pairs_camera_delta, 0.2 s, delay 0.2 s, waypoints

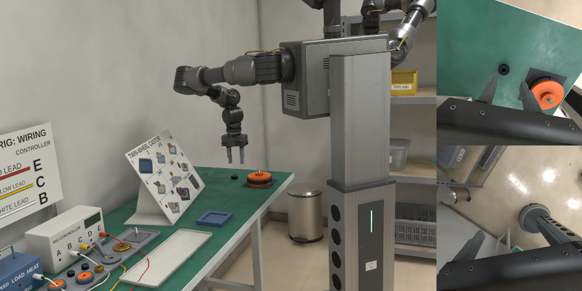R 735 -380 2137, 8 97 23, 46 17 -87, 110. L 81 69 2013, 8 97 23, 91 2 -40, 46. Base. Camera 631, -8 -97 -23

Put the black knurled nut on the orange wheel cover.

R: position x=+1 y=+0 z=+0 rotation rx=+0.0 ry=-0.7 rz=-0.3 | L: position x=-9 y=+30 z=+17 rotation rx=+0.4 ry=+0.4 rz=+0.2 | base forward=+0 left=+0 turn_left=+0.0
